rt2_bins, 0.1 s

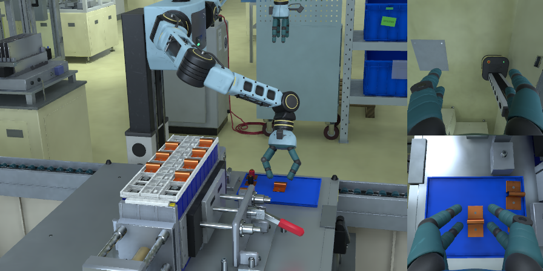R 470 -425 51, 0 -45 -89, -100 0 0, 44, tips 18 -30 131, 19 30 131, -19 30 131, -19 -30 131. L 370 342 337, 0 0 -100, 0 -100 0, 112, tips 19 66 131, 19 -66 131, -19 -66 131, -19 66 131. Base. Camera 666 -2009 734, -25 91 -33, 97 25 -3

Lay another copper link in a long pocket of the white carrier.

0 128 128 125 128 128 128 155 128 128 128 128 128 128 128 128 128 128 128 128 128 128 128 128 128 128 0 128 128 128 128 128 128 128 128 128 128 128 128 128 128 128
